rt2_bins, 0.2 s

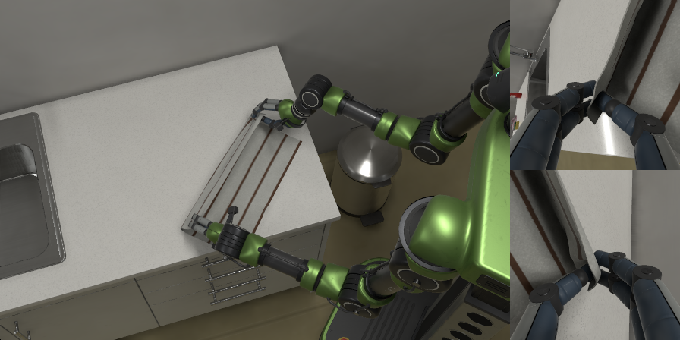R 665 -181 73, 85 15 -51, 53 -25 81, 0, tips 0 -3 146, 12 6 147, -12 4 147. L 653 203 72, 84 -15 -51, -53 -26 -80, 0, tips 0 6 146, 12 -4 148, -12 -2 147. Camera 148 768 1951, 21 -38 -90, -88 -48 -1

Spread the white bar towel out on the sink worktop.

0 106 128 119 128 130 128 255 128 128 128 128 128 128 128 128 128 105 128 119 129 130 128 255 128 128 128 128 128 128 128 128 128
